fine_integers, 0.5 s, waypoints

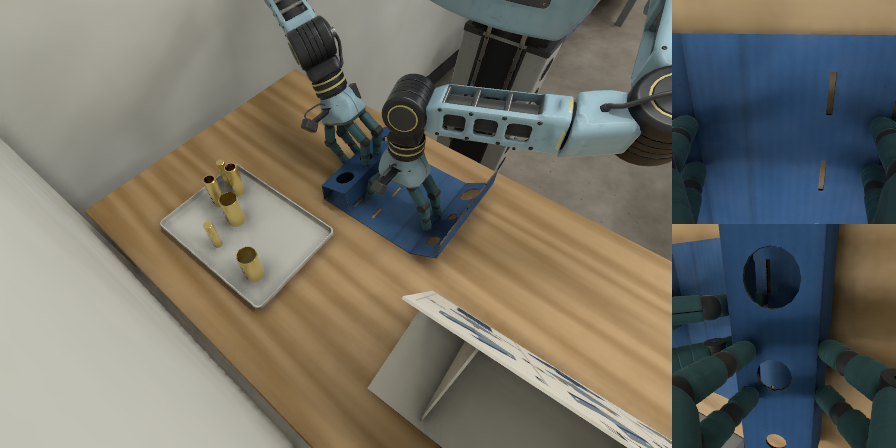R 409 -72 57, 0 49 -87, 0 -87 -49, 41, tips 18 -27 131, 19 31 132, -19 31 132, -19 -26 131. L 434 50 19, 0 8 -100, 0 -100 -8, 112, tips 19 66 131, 19 -66 131, -19 -66 131, -19 66 132. Base. Camera 840 243 594, -41 -38 -83, -64 77 -3
40859,-7167,5712,-26305,-40,32,4112,1836,-2655,13118,1857,3077,13175,-1857,3069,13190,-1857,-2650,13086,43353,4972,1921,-30599,-60,-45,11170,1855,6602,13119,1857,-6617,13087,-1857,-6596,13117,-1857,6599,13157,0,0,0

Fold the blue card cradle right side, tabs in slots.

40911,-7132,5242,-26745,-25,72,1678,1827,-2114,13014,1857,1933,12910,-1857,1928,12926,-1857,-1800,12937,43311,5199,1282,-30273,-111,-42,11150,1943,6540,13150,1857,-6691,13041,-1857,-6643,13071,-1857,5716,13486,2,10,-1
